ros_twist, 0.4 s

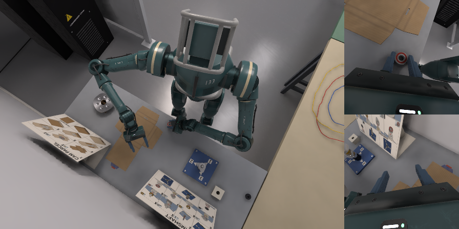R 474 -219 189, 58 40 -71, 58 -81 1, 72. L 263 -117 18, -2 -69 -72, -100 2 0, 34. Base. Camera 534 50 1304, -25 -13 -96, -28 96 -5

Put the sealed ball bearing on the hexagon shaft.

right_twist: {linear: {x: 0.000, y: 0.000, z: 0.000}, angular: {x: 0.00, y: 0.00, z: 0.00}}
right_gripper: {position: 0.072}
left_twist: {linear: {x: 0.003, y: 0.000, z: 0.021}, angular: {x: 0.00, y: 0.00, z: 0.02}}
left_gripper: {position: 0.000}
cmd_vel: {linear: {x: 0.000, y: 0.000}, angular: {z: 0.000}}
